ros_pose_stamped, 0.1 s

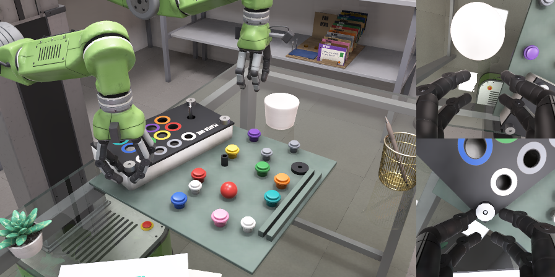R 426 -170 65, 0 0 -100, 82 57 -1, 27, tips 18 -18 146, 18 26 147, -18 14 146, -18 -14 146. L 495 228 119, 0 0 -100, 16 -99 0, 40, tips 19 28 147, 18 -28 147, -18 -28 147, -18 28 147. Base. Camera 912 -600 551, -47 69 -55, 84 55 -2
right_pose: {position: {x: 0.4257, y: -0.1701, z: 0.0649}, orientation: {x: -0.464, y: -0.886, z: 0.002, w: 0.001}}
right_gripper: {position: 0.0274}
right_thumb: {thumb_x: 0.0184, thumb_y: -0.0175, thumb_z: 0.1461}
right_index: {index_x: 0.0184, index_y: 0.0259, index_z: 0.1469}
right_middle: {middle_x: -0.0184, middle_y: 0.0143, middle_z: 0.1464}
right_ring: {ring_x: -0.0184, ring_y: -0.0141, ring_z: 0.1463}
left_pose: {position: {x: 0.4949, y: 0.2285, z: 0.1185}, orientation: {x: -0.997, y: -0.079, z: 0.000, w: 0.001}}
left_gripper: {position: 0.0399}
left_thumb: {thumb_x: 0.0188, thumb_y: 0.0277, thumb_z: 0.1469}
left_index: {index_x: 0.0184, index_y: -0.0282, index_z: 0.1466}
left_middle: {middle_x: -0.0184, middle_y: -0.0279, middle_z: 0.1465}
left_ring: {ring_x: -0.0184, ring_y: 0.0278, ring_z: 0.1467}
base: {forward: 0.0000, left: 0.0000, turn_left: 0.000}

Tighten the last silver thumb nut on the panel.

right_pose: {position: {x: 0.4246, y: -0.1702, z: 0.0649}, orientation: {x: -0.495, y: -0.869, z: 0.003, w: 0.002}}
right_gripper: {position: 0.0272}
right_thumb: {thumb_x: 0.0184, thumb_y: -0.0176, thumb_z: 0.1459}
right_index: {index_x: 0.0184, index_y: 0.0247, index_z: 0.1465}
right_middle: {middle_x: -0.0184, middle_y: 0.0098, middle_z: 0.1464}
right_ring: {ring_x: -0.0184, ring_y: -0.0101, ring_z: 0.1462}
left_pose: {position: {x: 0.4948, y: 0.2285, z: 0.1187}, orientation: {x: -0.997, y: -0.079, z: 0.000, w: 0.001}}
left_gripper: {position: 0.0397}
left_index: {index_x: 0.0184, index_y: -0.0281, index_z: 0.1466}
left_middle: {middle_x: -0.0184, middle_y: -0.0269, middle_z: 0.1466}
left_ring: {ring_x: -0.0184, ring_y: 0.0277, ring_z: 0.1468}
base: {forward: 0.0000, left: -0.0001, turn_left: 0.000}
